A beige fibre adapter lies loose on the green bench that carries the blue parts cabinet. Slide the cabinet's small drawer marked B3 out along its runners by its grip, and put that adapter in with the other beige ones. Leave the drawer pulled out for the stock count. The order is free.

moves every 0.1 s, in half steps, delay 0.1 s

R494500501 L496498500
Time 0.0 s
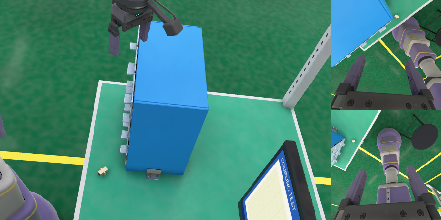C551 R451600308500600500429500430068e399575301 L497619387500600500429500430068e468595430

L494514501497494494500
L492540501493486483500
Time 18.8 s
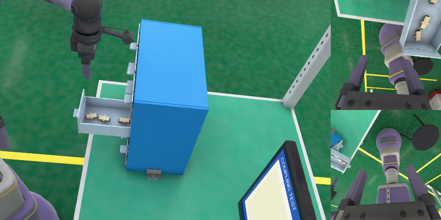C551 R451608308500600500429500430068e399582301 L472664413500600500499500400060e431629450

done
